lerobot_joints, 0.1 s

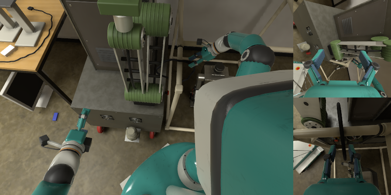R joints 53 40 74 31 61 64, 474 -531 796, 44 46 -77, 70 -71 -2, 38. L joints -4 2 143 126 19 89, 459 102 974, 68 -52 -51, 20 -54 82, 96. Torso joints 455. Camera 150 36 1573, 36 -26 -90, -62 -78 -2
{"right_j1.pos": 52.9, "right_j2.pos": 39.8, "right_j3.pos": 73.8, "right_j4.pos": 30.8, "right_j5.pos": 61.5, "right_j6.pos": 64.0, "right_grip.pos": 39, "left_j1.pos": -4.0, "left_j2.pos": 1.7, "left_j3.pos": 142.8, "left_j4.pos": 125.7, "left_j5.pos": 19.0, "left_j6.pos": 89.4, "left_grip.pos": 100, "t1.pos": 455.0}

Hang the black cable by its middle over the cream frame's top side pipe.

{"right_j1.pos": 55.5, "right_j2.pos": 37.5, "right_j3.pos": 71.3, "right_j4.pos": 29.7, "right_j5.pos": 66.9, "right_j6.pos": 64.4, "right_grip.pos": 75, "left_j1.pos": -4.0, "left_j2.pos": 1.7, "left_j3.pos": 142.8, "left_j4.pos": 125.7, "left_j5.pos": 19.0, "left_j6.pos": 89.4, "left_grip.pos": 100, "t1.pos": 455.0}
